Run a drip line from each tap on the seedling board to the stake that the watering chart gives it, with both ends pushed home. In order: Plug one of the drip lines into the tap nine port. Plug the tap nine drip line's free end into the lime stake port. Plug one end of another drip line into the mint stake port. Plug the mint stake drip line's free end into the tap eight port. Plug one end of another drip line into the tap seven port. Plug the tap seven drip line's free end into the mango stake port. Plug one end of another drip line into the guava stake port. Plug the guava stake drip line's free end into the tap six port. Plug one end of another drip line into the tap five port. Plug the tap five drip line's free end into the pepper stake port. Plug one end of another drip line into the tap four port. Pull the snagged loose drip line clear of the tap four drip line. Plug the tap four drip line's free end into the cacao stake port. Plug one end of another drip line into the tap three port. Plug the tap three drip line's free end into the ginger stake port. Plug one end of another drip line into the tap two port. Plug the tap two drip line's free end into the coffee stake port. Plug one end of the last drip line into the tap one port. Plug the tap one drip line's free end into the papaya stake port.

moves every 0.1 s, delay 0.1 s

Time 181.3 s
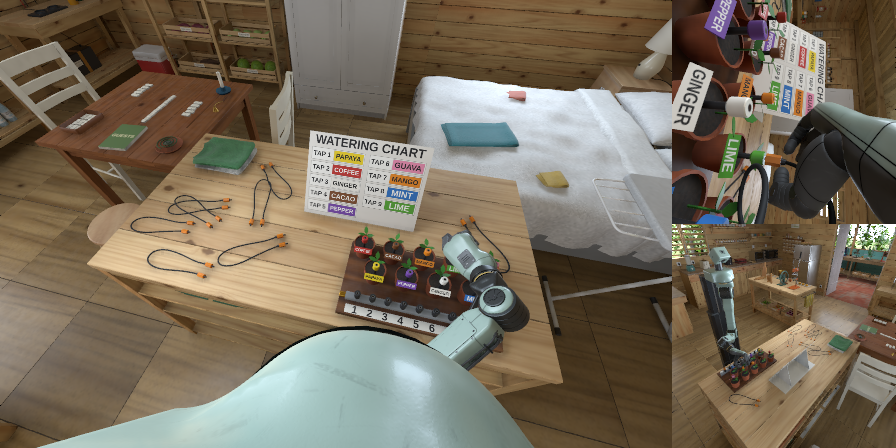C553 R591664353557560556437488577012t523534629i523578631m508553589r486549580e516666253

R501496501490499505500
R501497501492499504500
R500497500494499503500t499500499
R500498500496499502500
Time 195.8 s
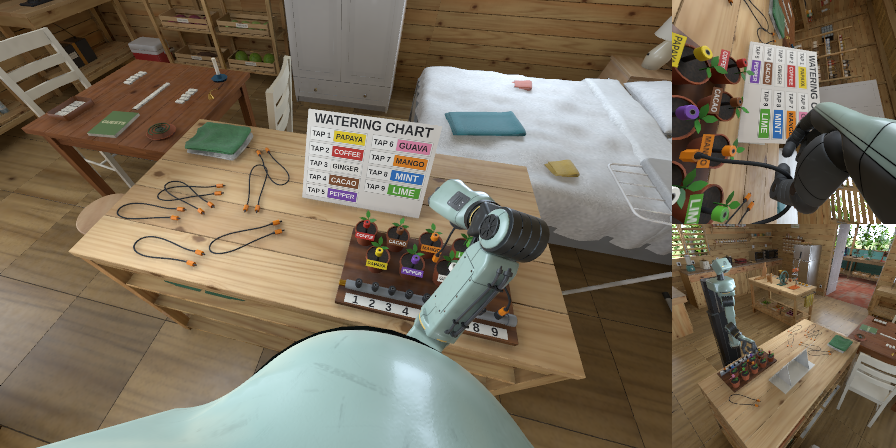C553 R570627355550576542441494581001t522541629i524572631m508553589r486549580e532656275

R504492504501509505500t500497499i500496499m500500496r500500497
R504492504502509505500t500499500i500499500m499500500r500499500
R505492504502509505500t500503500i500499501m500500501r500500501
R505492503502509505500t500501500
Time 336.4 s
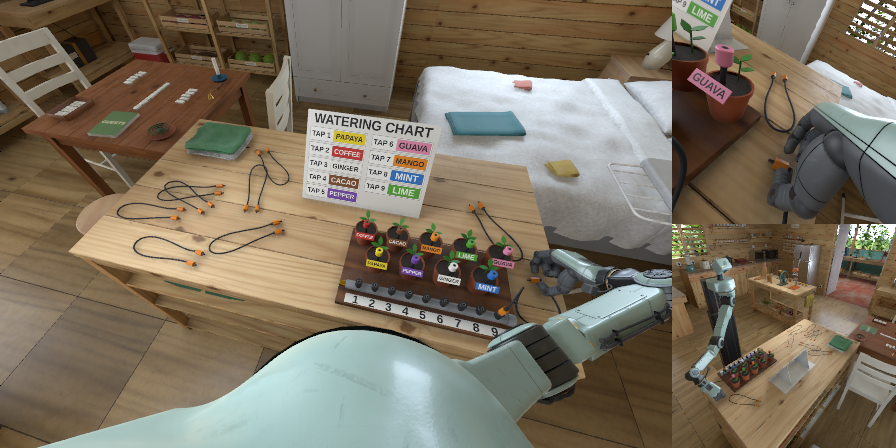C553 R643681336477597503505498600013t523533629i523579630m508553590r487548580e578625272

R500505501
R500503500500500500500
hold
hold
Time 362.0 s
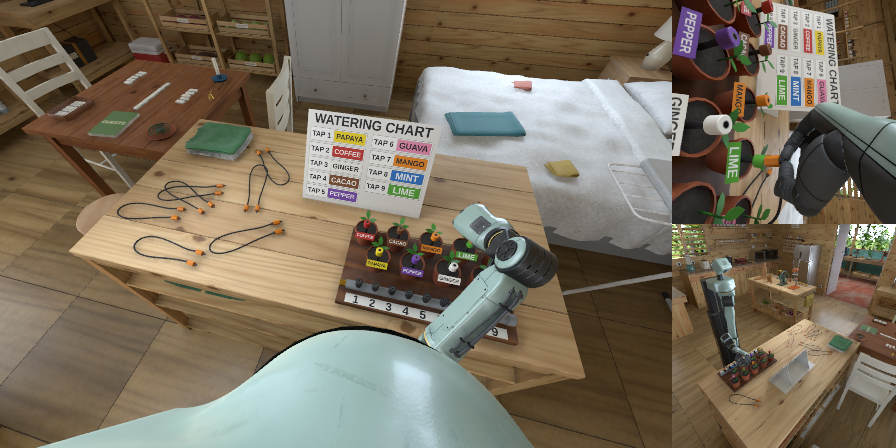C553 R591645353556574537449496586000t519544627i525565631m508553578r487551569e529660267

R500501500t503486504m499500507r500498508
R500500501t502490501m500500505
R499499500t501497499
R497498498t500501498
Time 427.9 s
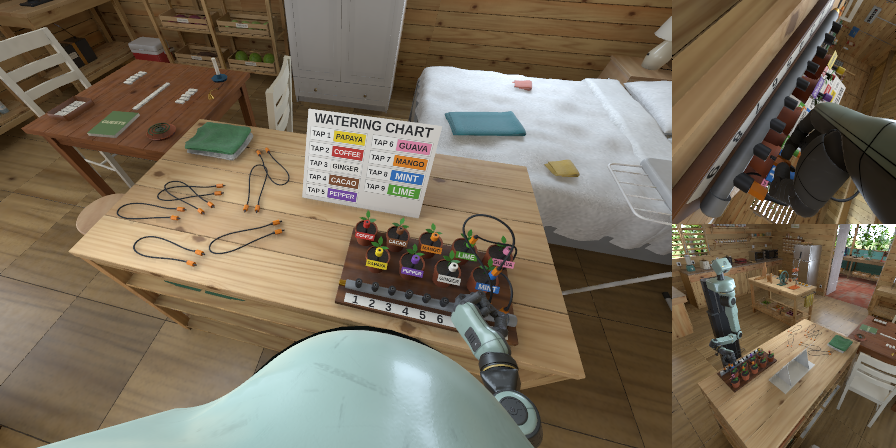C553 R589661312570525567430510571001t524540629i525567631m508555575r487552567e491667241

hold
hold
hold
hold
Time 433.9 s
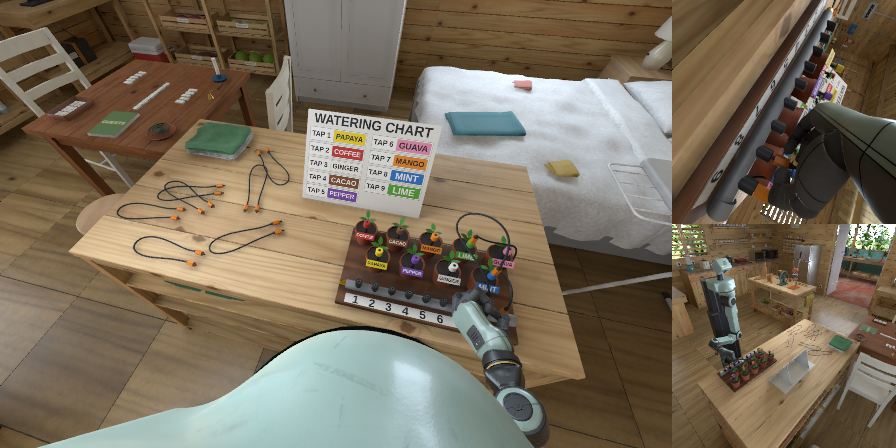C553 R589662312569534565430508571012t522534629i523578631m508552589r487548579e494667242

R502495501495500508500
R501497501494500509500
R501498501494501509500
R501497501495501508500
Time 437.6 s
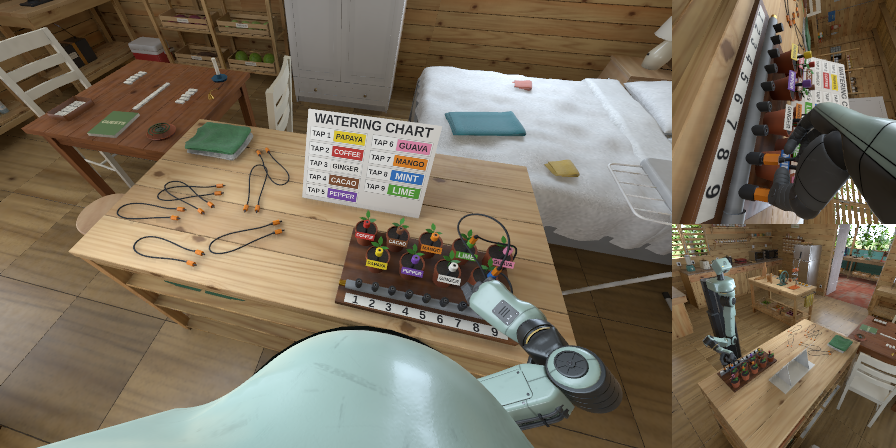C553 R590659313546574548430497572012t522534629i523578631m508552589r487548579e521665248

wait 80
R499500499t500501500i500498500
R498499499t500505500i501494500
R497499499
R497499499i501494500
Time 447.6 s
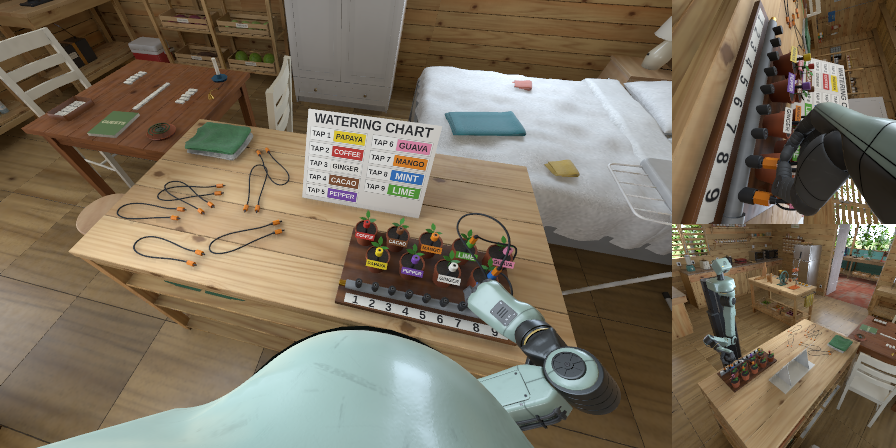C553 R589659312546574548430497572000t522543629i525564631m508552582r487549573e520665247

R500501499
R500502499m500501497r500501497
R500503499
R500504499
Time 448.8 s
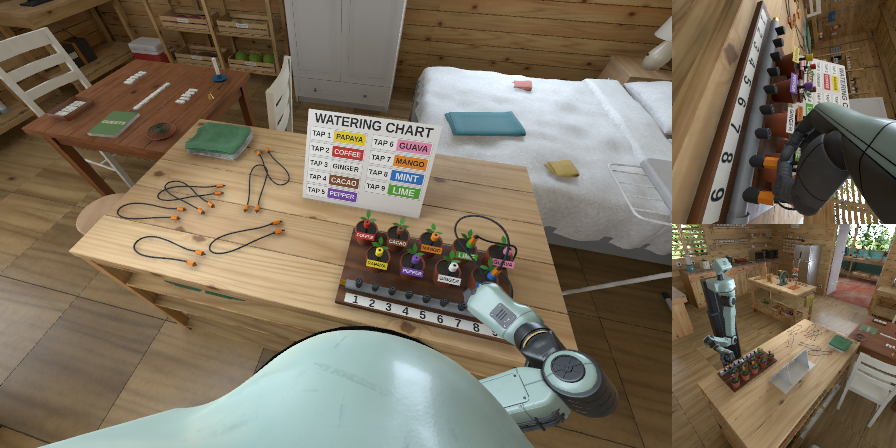C553 R589660311547574548430497572000t521543629i525564631m508554576r487552568e519666247

R501507500
R501508500
R501509500
hold
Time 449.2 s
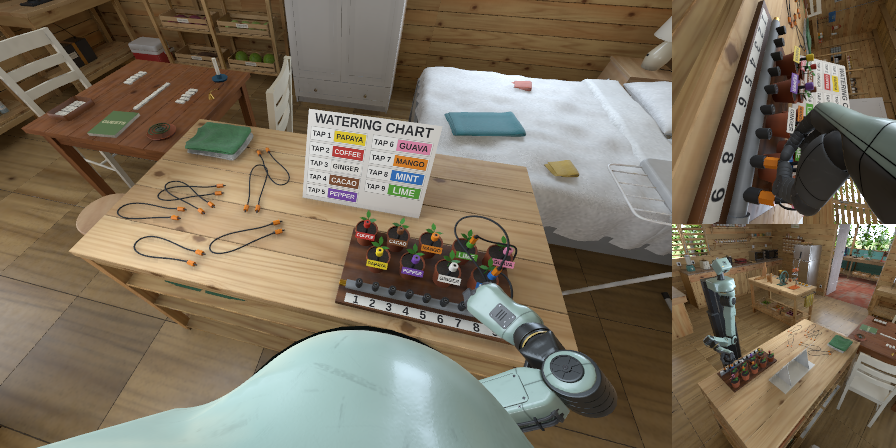C553 R590660312547574549430497572000t521544628i525564630m508554576r487552568e519666247

R501511500
R501512500
R501512500
R501501501
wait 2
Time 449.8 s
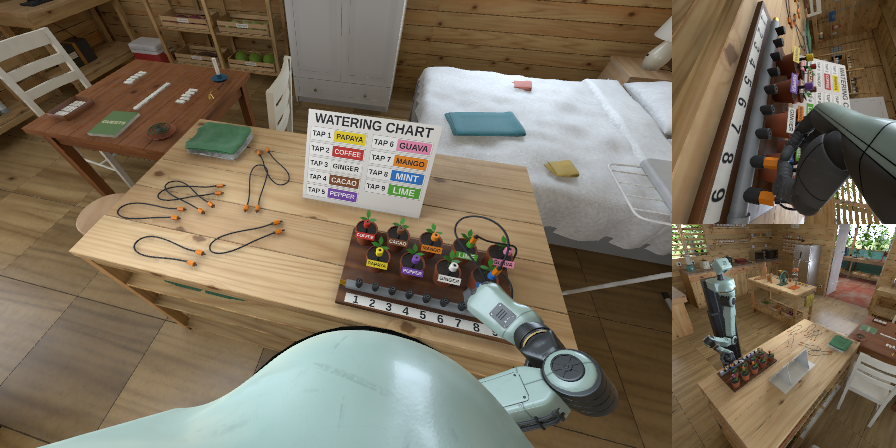C553 R589660312546574548430497572000t521544628i525564631m508554576r487552568e519665247

hold
R501502500
hold
hold
R500500500
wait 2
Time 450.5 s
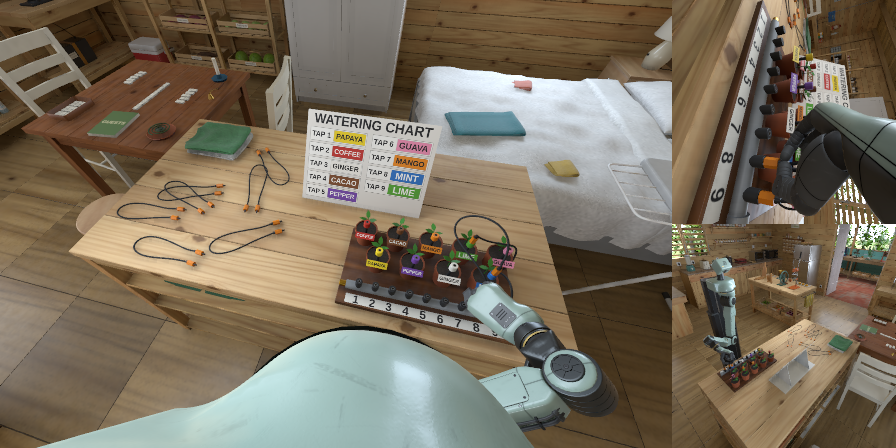C553 R589660312546574548430497572000t521543629i525564631m508554576r487552568e519666247

hold
Rt502507497r500499500
R502501500t501502498i500499498m500498503r500498503
Rt501494500i499509499m500496507r500497508
Rt500490500i498515500m500499511
R501500500t500490501i498514501r500499507
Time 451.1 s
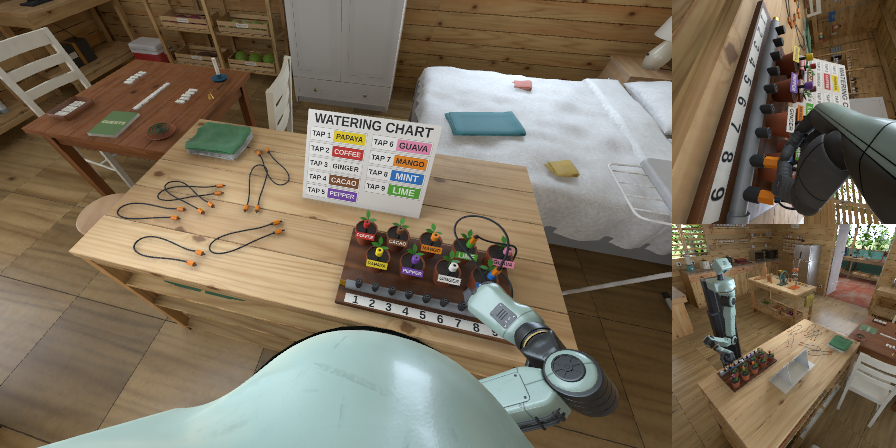C553 R590660311546574548430497572000t522543628i525566630m508552579r487550571e519665247

Rm500501506r500499505
Ri500502500
Rr500500502
hold
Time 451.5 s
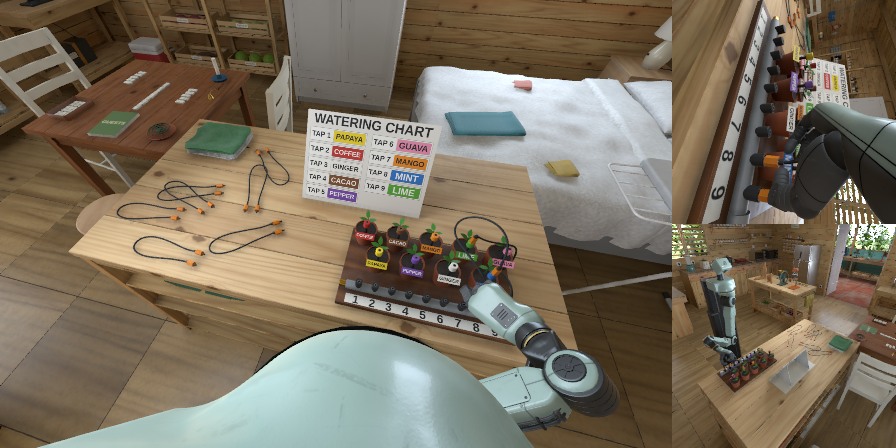C553 R590660311546574548430497572013t522533629i523579631m508552589r487548579e520665247

R499499500
hold
R500499500
hold
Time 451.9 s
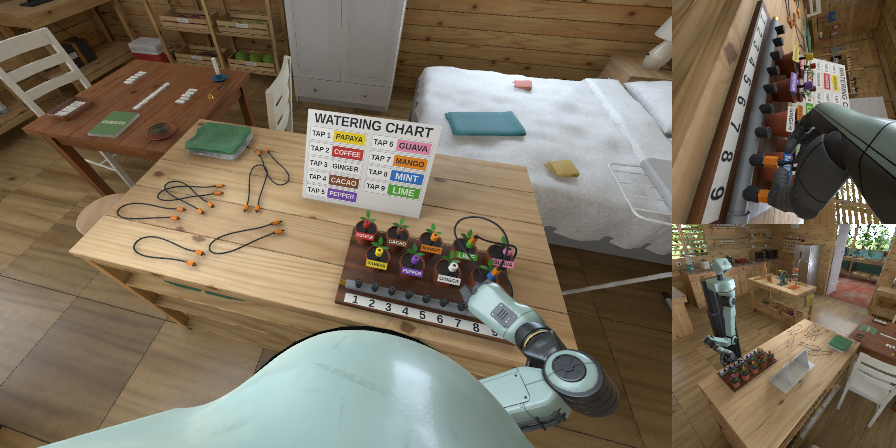C553 R590660311546574548430497572013t522533629i523579631m508552589r487548580e519665247

R499499500
R497499499
R496498497
R494497495
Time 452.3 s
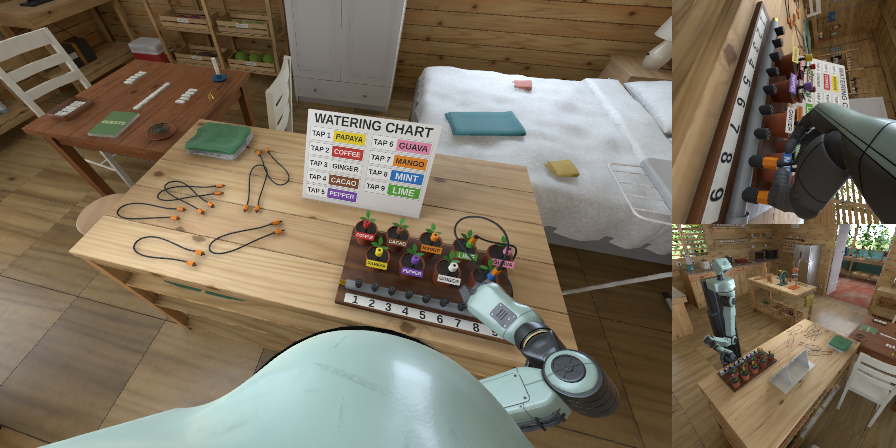C553 R589660311546574548430497572013t522533629i523579631m508552589r487548580e519665247

R492497493
R491497492
R489497491
R489497491
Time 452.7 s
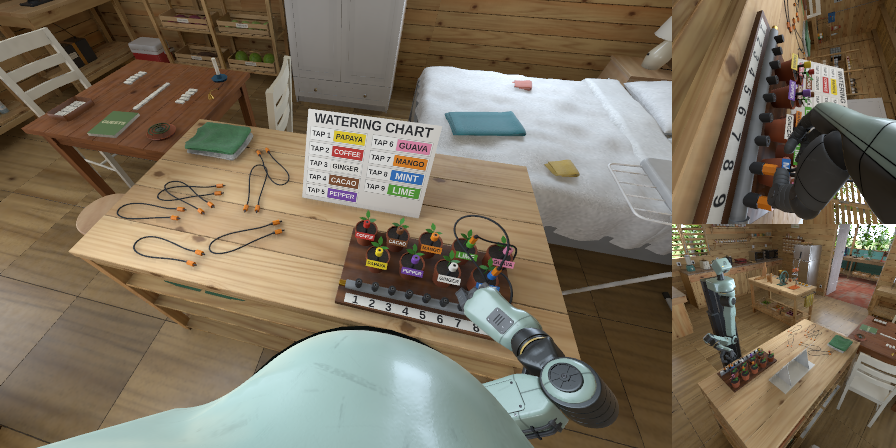C553 R585658308547574548430497572013t522533629i523579631m508552589r487548580e517666246

R491497492
R493498494
R496499497
R498500498
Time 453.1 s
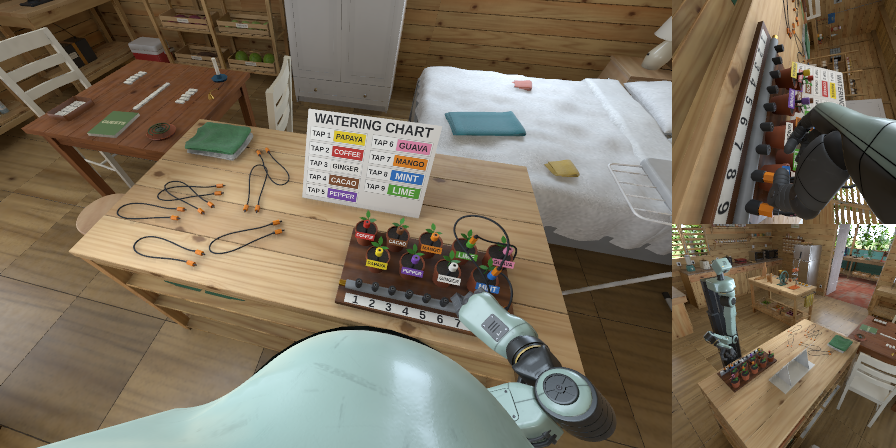C553 R581657305547574548430497572013t522533629i523579631m508552589r487548580e514666245

hold
hold
hold
B494500500
B482500500
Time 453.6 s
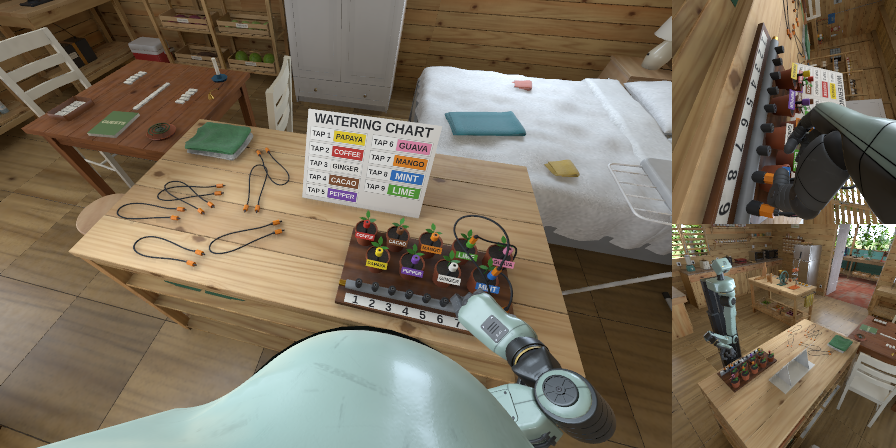C553 R581657304546574548430497572013t522533629i523579631m508552589r487548580e513667245

B468500500
B460500501
B458500501
B463500501
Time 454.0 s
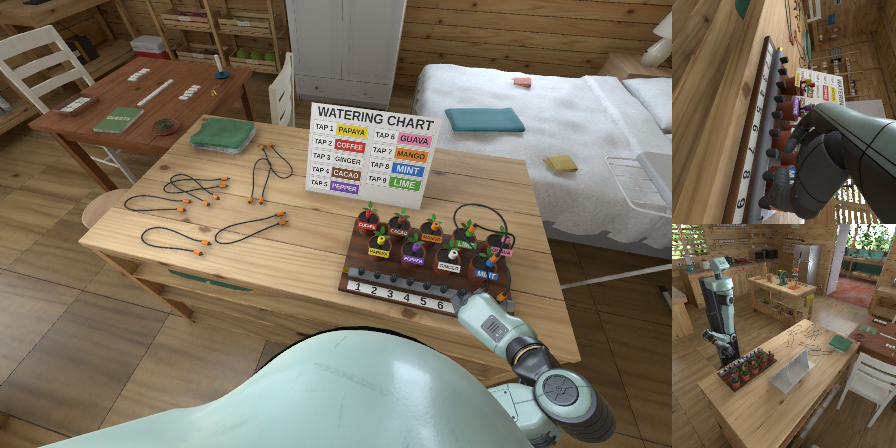C553 R581657304546574548430497572013t522533629i523579631m508552589r487548580e513667245

B475500500
B490500500
hold
hold
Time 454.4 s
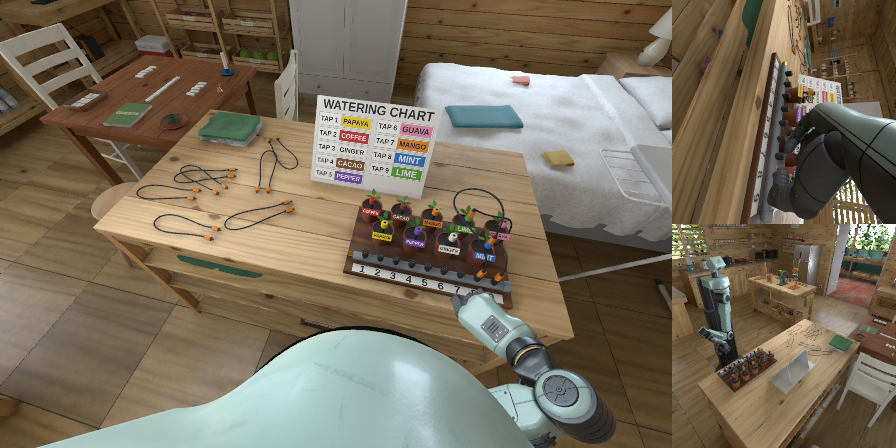C553 R581657305547574549430497572013t522533629i523579631m508552589r487548580e513667246

hold
hold
R497497505
R494495514499500500500t500503499i500498499r500500499
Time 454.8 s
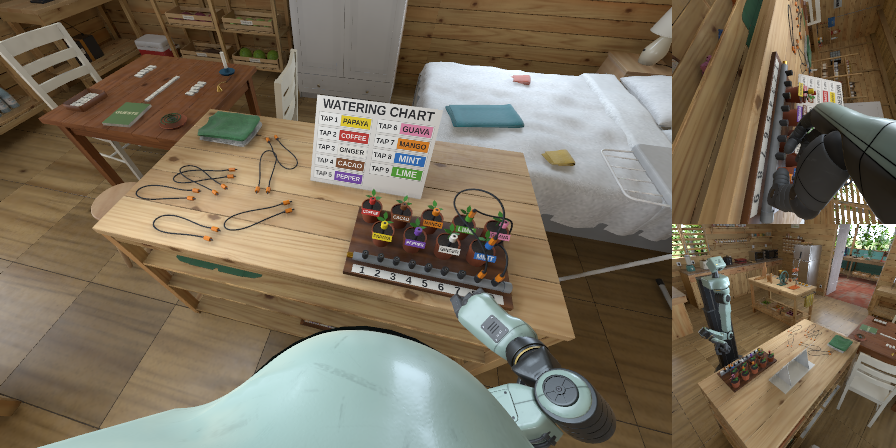C553 R581657305546574548430497572013t522533629i523579631m508552589r487548580e513667245

R490493522t500501500i500499500r500499500
R487490527499500501500t500502499i500498499r500500499
R482487534498500501500t501504499i501496499m500500497r500500497
R477486539499500501500t500500501i500500501m500500501r500501500
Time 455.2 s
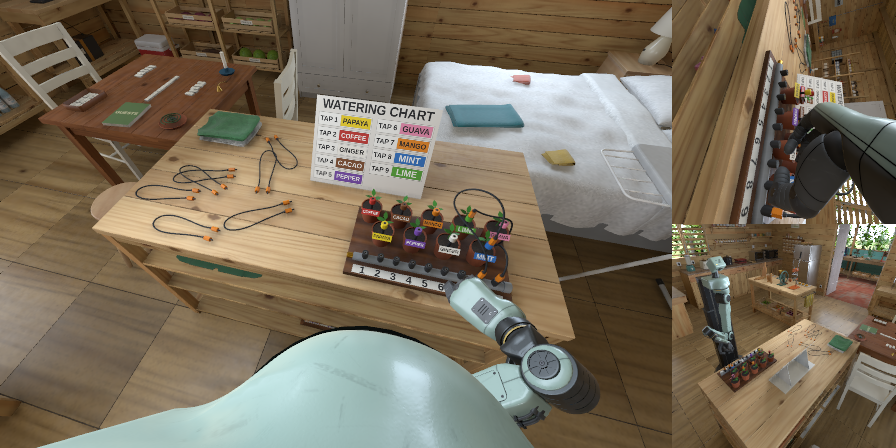C553 R577654313546575547431498572011t522535628i523578630m508552589r487548579e514666247

R473487540500500502500t500499501i500501501r500500501
R470487538500501502500r500500502
R467487535501501503500
R464487533502501503500
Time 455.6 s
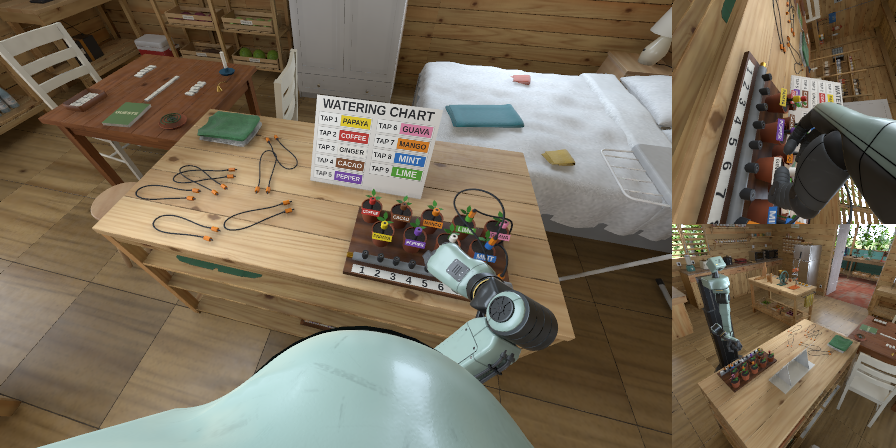C553 R566648330545577544432498573010t522535629i524578631m508552590r487548579e516666253

R463487532502501504500
R462488530502501504500
R462490529502501505500
R462491528502501506500
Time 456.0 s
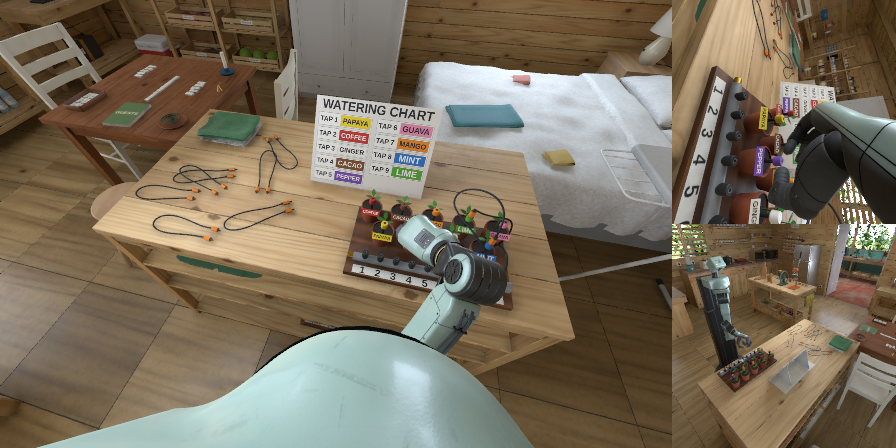C553 R550643345542579544434494575011t522535629i524578631m508552590r487548580e514665259

R461493528501501506500
R461495529501501506500
R460498528500501507500
R458501527499502508500
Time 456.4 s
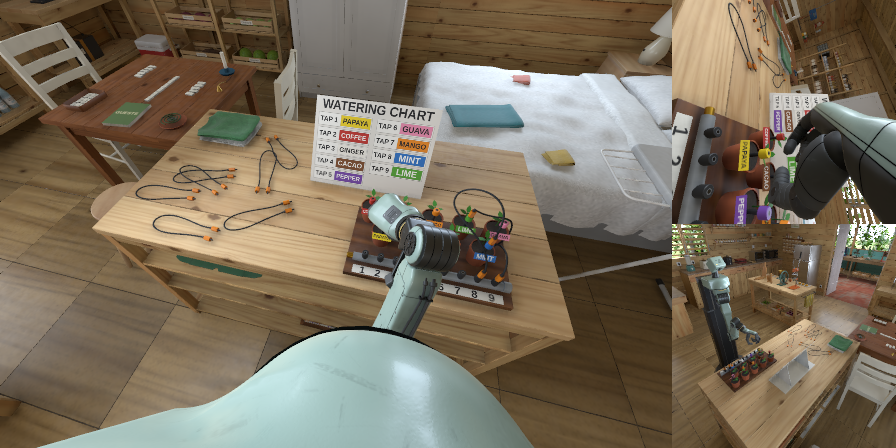C553 R533640357537582544437488576011t522535629i524578631m508552590r487548580e512664266

R458503527499502508500
R458504526498502507500
R459504527498503507500
R459504528498504507500
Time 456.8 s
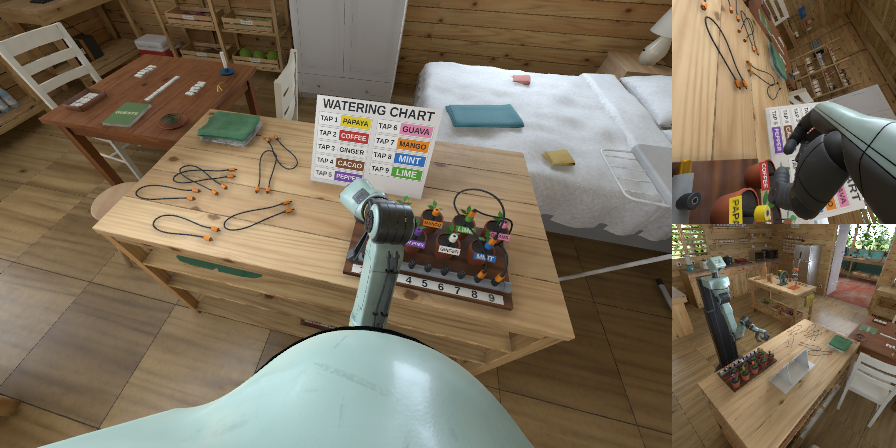C553 R514641369529587540441484579011t522535629i524578631m508552590r487548580e507663273

R459506527498504507500
R458507526497504507500
R458510526496505506500
R459513527496505505500
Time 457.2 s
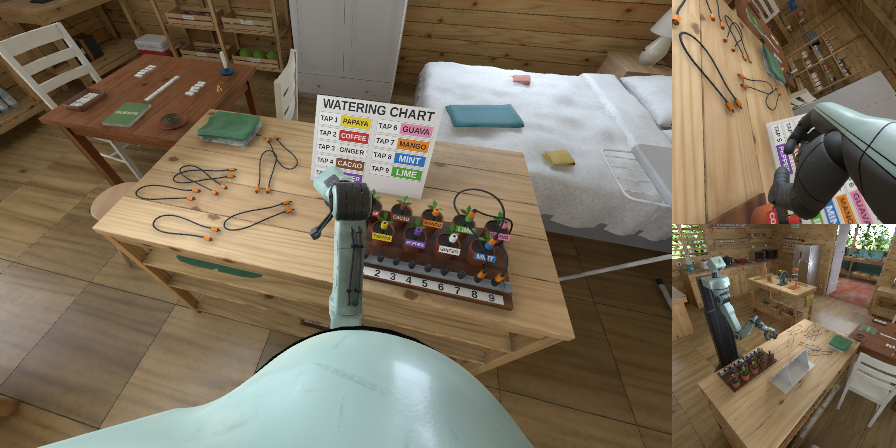C553 R496643381523591534448482584011t522535629i524578631m508552590r487548580e501660281

R460517526495506504500
R461520524495506504500
R462523523495506503500
R464525523494507502500
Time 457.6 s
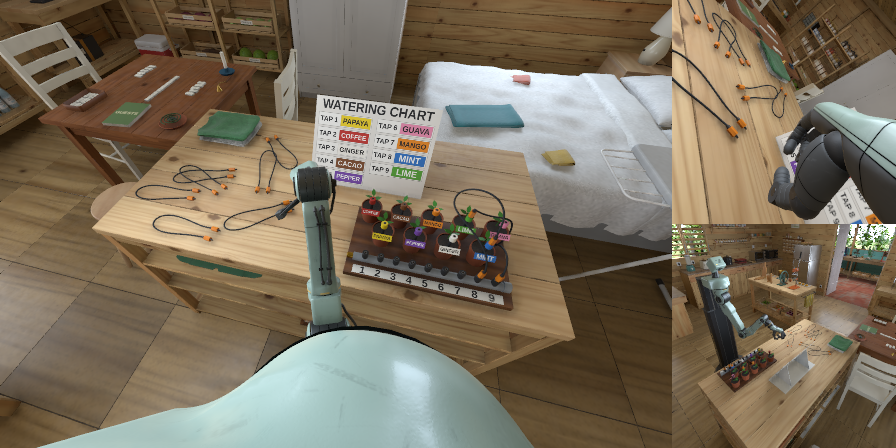C553 R478651392520595524457486589011t522535629i524578631m508552590r487548580e493656288

R465528521494507501500
R468531519495506501500
R476531514497504500500
R485529509498503500500
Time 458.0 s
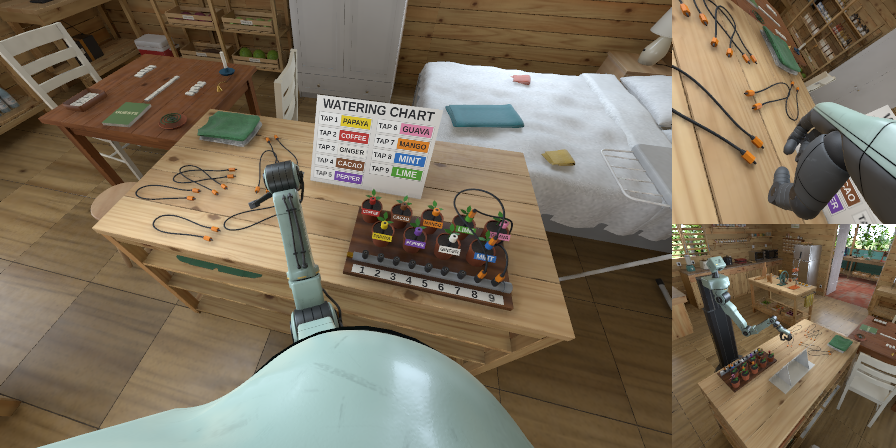C553 R462663401520597513467494594011t522535629i524578631m508552590r487548580e485652294

R491525504
R495520502500501500500
R498511501
R500504500
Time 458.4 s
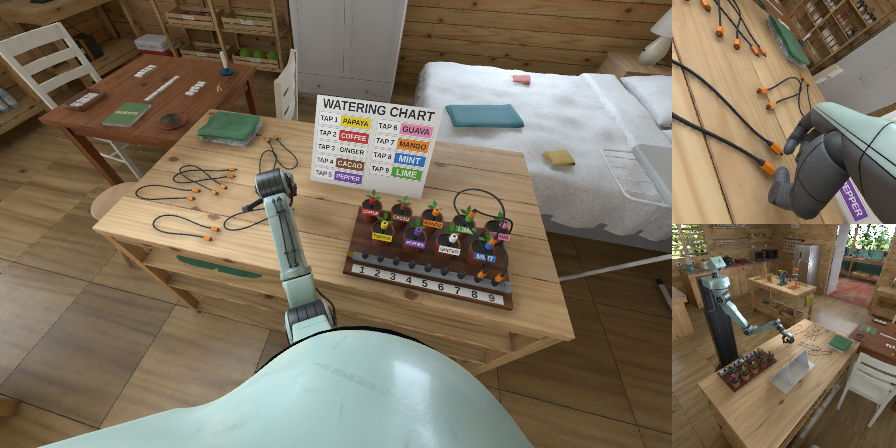C553 R457674404521597510470497595011t522535629i524578631m508552590r487548580e483652294

hold
hold
hold
R501501500
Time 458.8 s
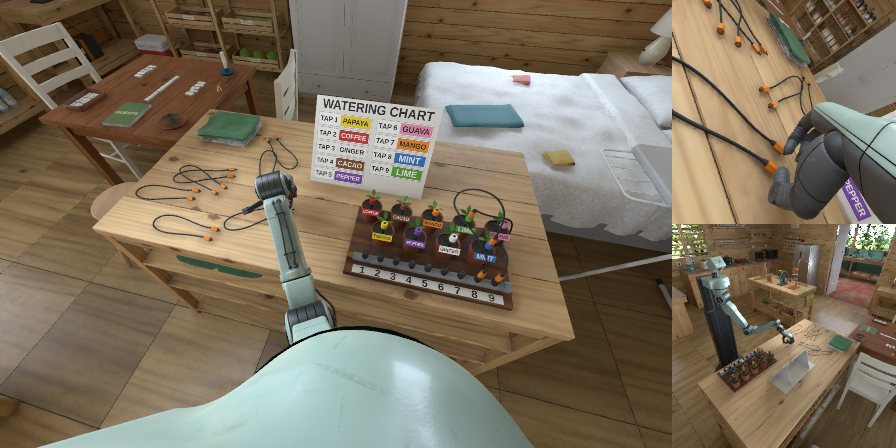C553 R457675404521597510470497595011t522535629i524578631m508552590r487548580e483652294

R501503499
R501505499
R501505499500501501500
R502506499
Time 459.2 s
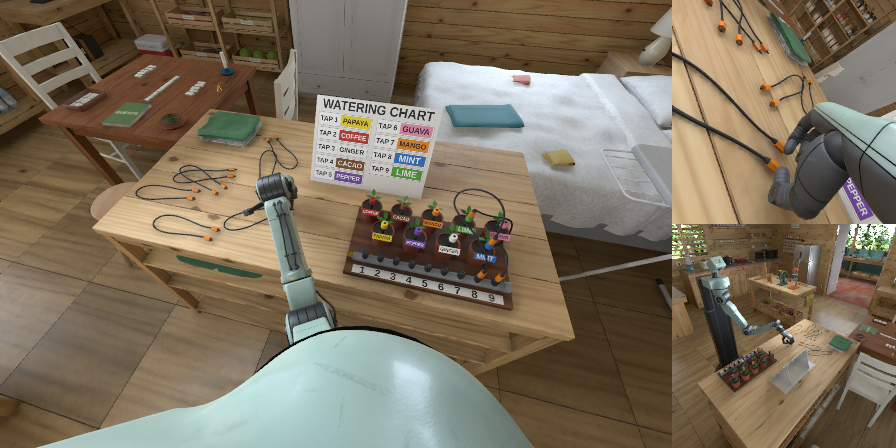C553 R457676404521597510471496596011t522535629i524578631m508552590r487548580e483652293

R502506499
R501506499
R501506499
R500507499
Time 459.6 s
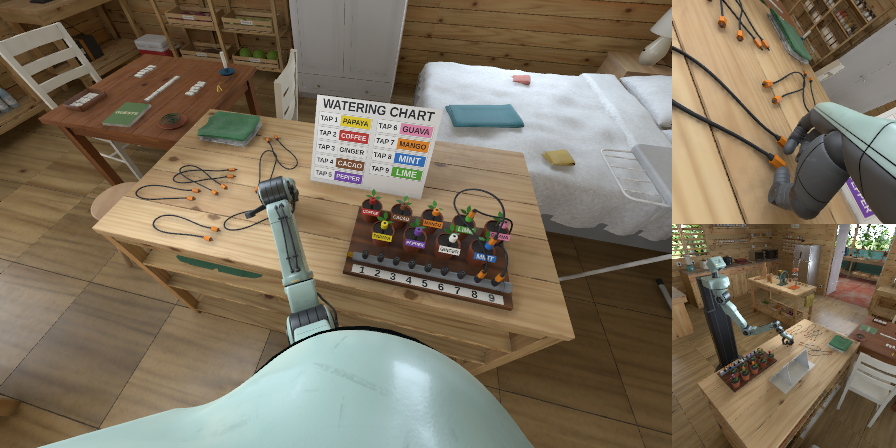C553 R458679403520597510471496596011t522535629i524578631m508552590r487548580e484653292

R500506499
R501504498
R502503496
R501502496
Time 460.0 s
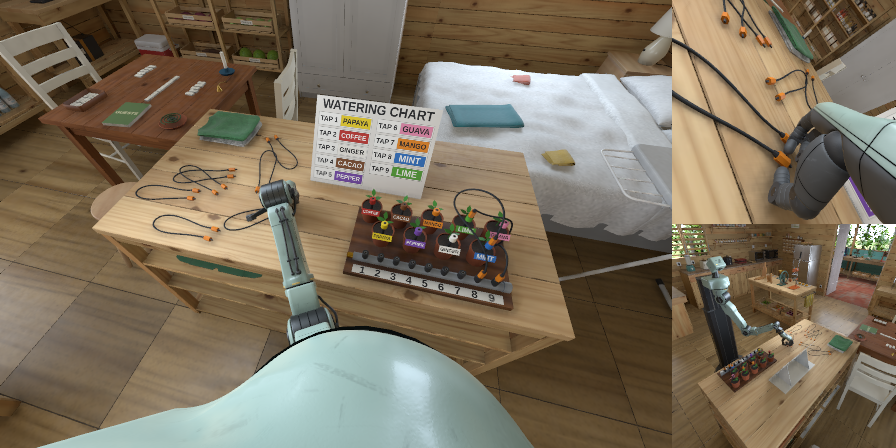C553 R458681402520597510471496596011t522535629i524578630m508552590r487548580e484654291

R501502497
R501502498
hold
R500501499
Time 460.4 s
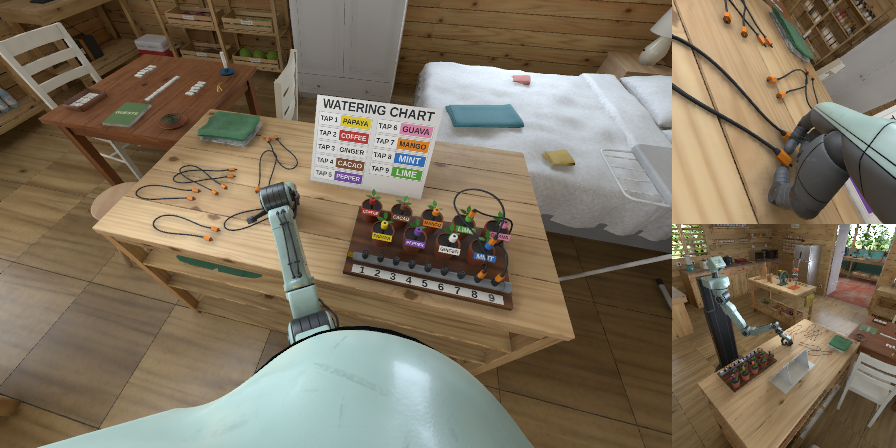C553 R459681401520597510471496596011t522535629i524578630m508552590r487548580e485655289

Ri499501500
hold
hold
hold
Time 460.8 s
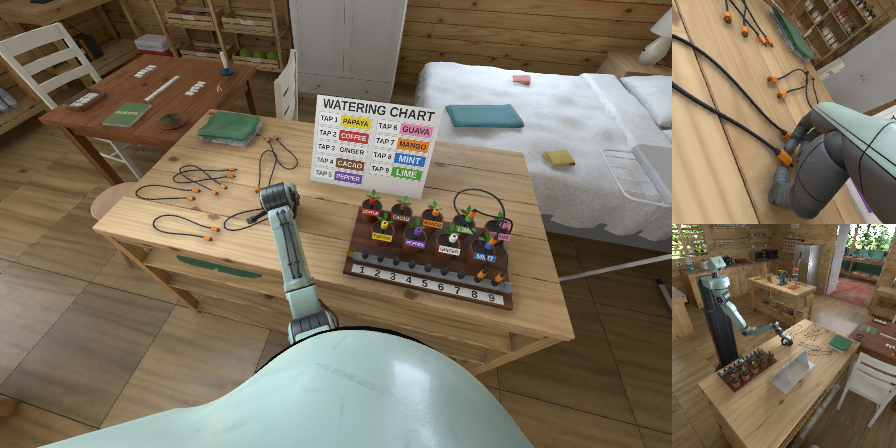C553 R459682401520597510471496596011t522535629i523578630m508552590r487548580e485655289

hold
hold
R500501501499501499500
R499501501
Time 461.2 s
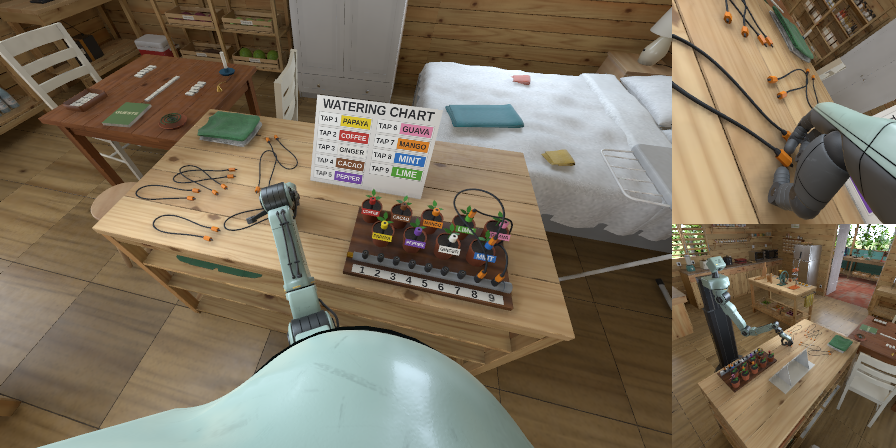C553 R459682401520597510471496596011t522535629i523578630m508552590r487548580e485655289

Ri500500501
R500502500499500500500
hold
R500501500
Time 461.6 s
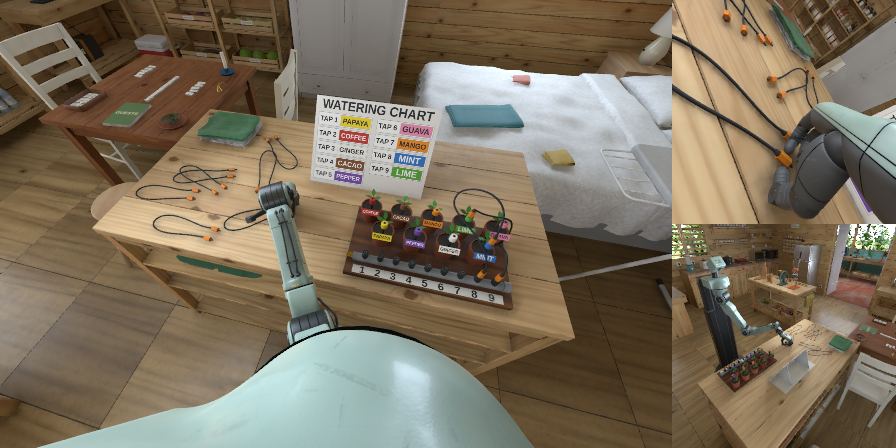C553 R458681401521597509472497596011t522535629i523578631m508552590r487548580e484654290

hold
hold
hold
Ri500500499
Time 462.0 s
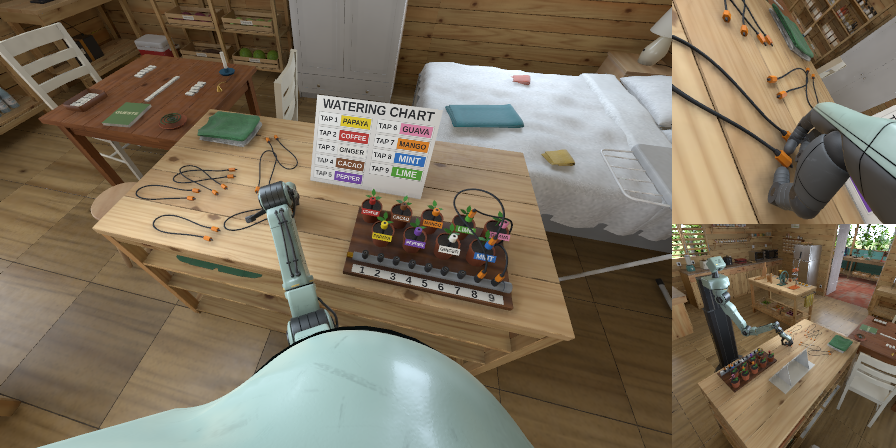C553 R458681401521597509472497596011t522535629i523578631m508552590r487548580e484654290

hold
hold
hold
hold
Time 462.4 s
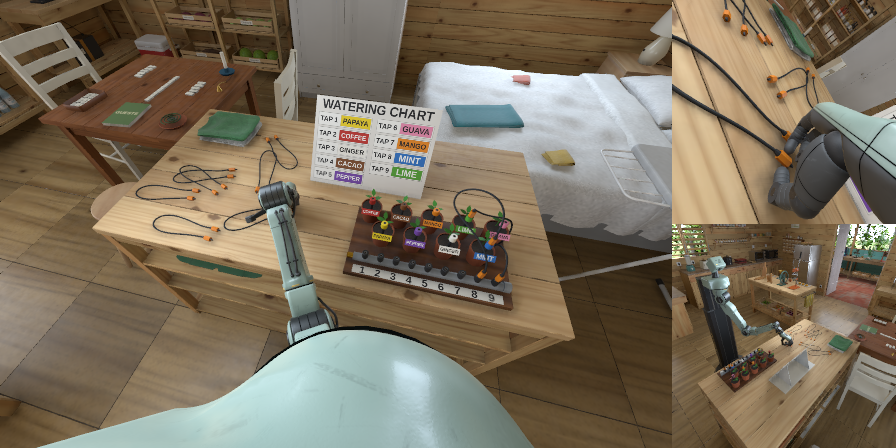C553 R459681401521597509472497596011t522535629i523578630m508552590r487548580e484654290

R500501499i500500501
R500501498
R501501498
R501501498
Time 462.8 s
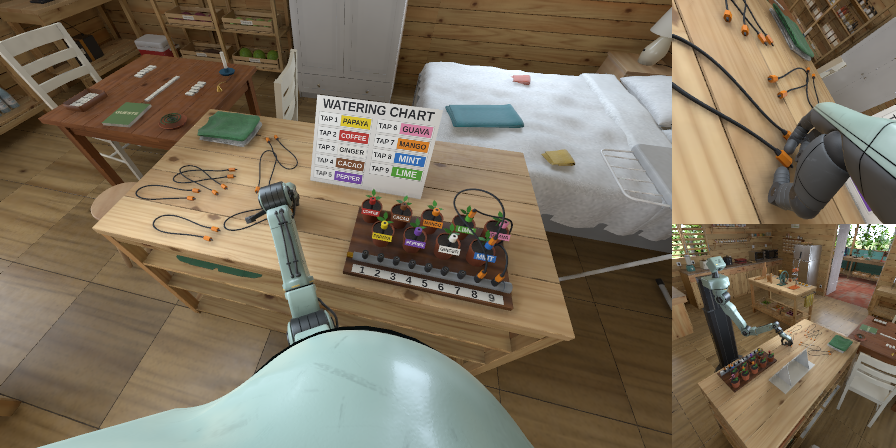C553 R459682401521597509472497596011t522535629i523578631m508552590r487548580e485655290

hold
R500500499500499500500
R500500500
R501501500
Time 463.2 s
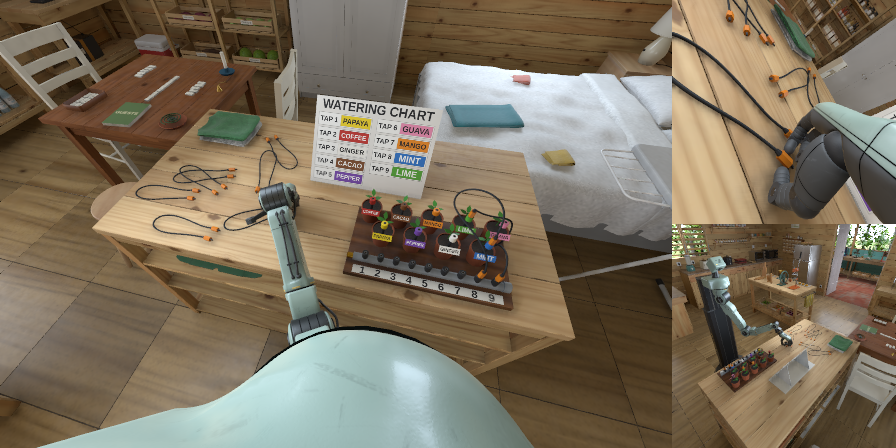C553 R459682400521597509471497596011t522535629i523578631m508552590r487548580e485655289

hold
R500501500
hold
hold
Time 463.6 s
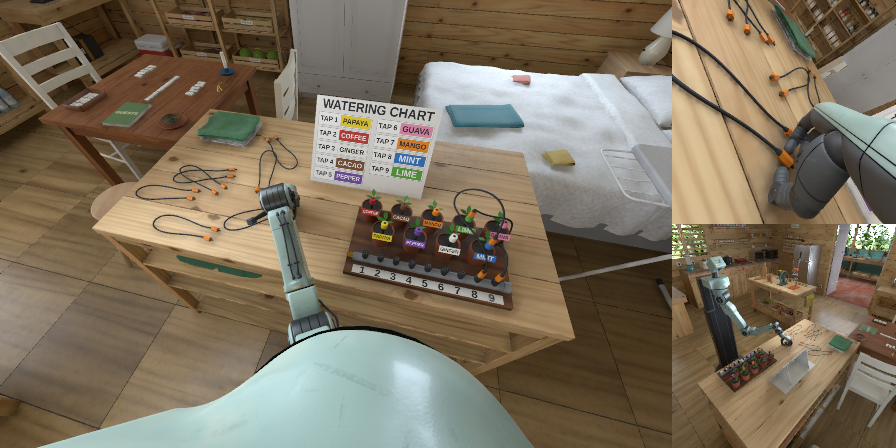C553 R459682400521597509471497596011t522535629i523578631m508552590r487548580e485655289

hold
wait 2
R500501500500501500500
R500502500
R500502500
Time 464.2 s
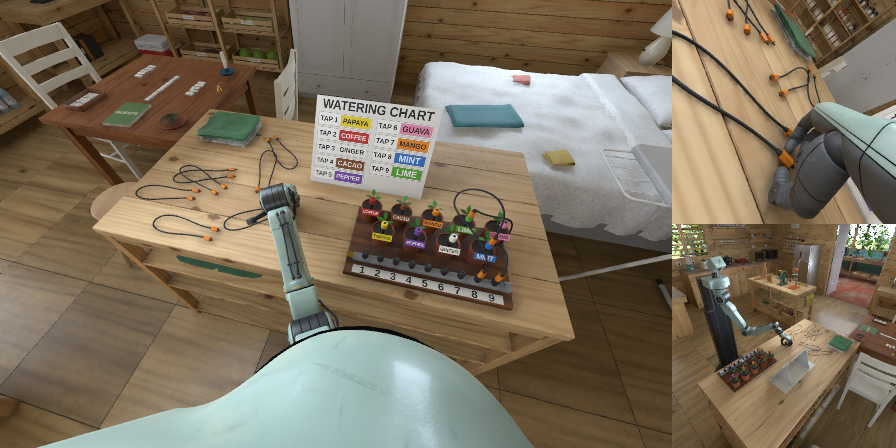C553 R459682400521597509472497596011t522535629i523578631m508552590r487548580e485655289

hold
R500502499
hold
hold
Rt500499500
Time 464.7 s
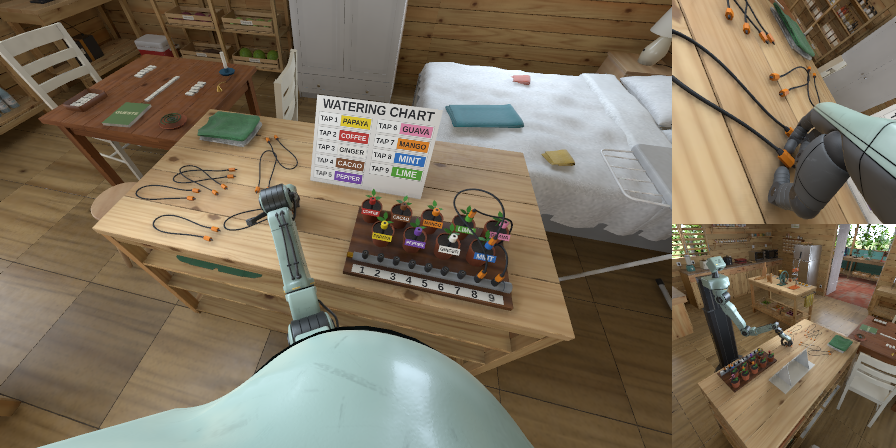C553 R459683400521597509472497596011t522535629i523578631m508552590r487548580e485655289

hold
Ri500501500
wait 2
Rt500503500i500497500
Rt500505500i500496500
Ri500495500
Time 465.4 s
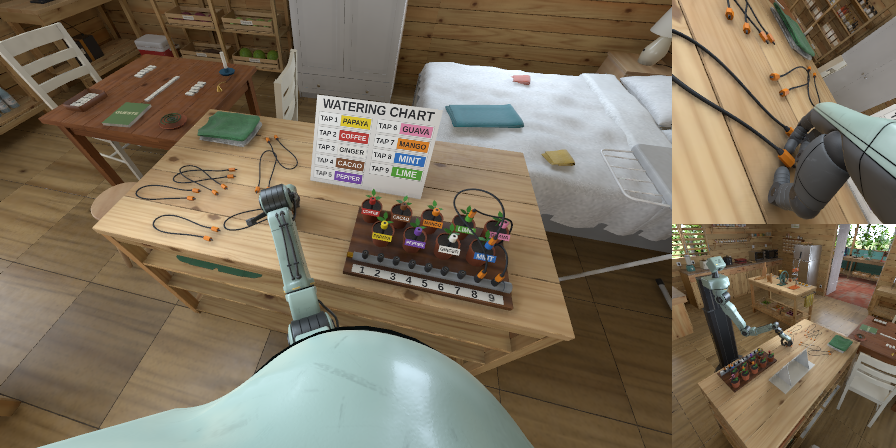C553 R459683400521597509472497596009t522536628i523577630m508552590r487548580e485655289

Ri500496500
Ri500496501
Rt500501500i500496501
Rt500501500i500496500
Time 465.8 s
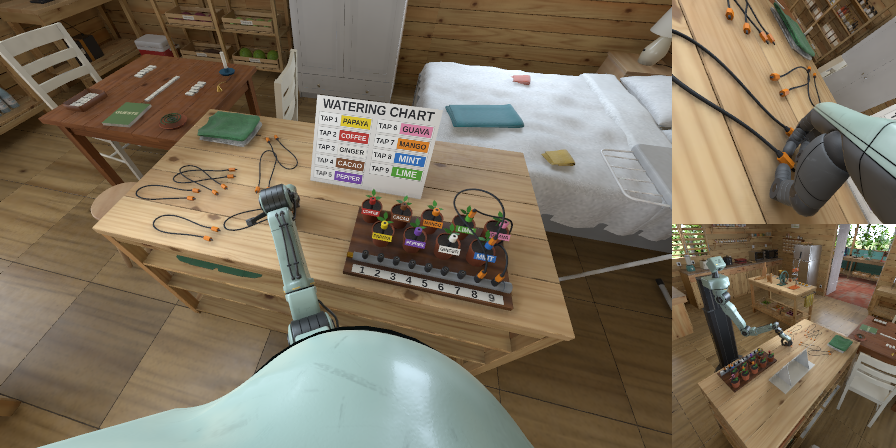C553 R459683400520597509472497596003t522540629i524572630m508552590r487548580e485655289

Rt500503500i500498500
Rt500500499i500499499m500500499
Rt501503498i501497498m500500497r500500497
Rt501504498i501495498m500499496r500500496
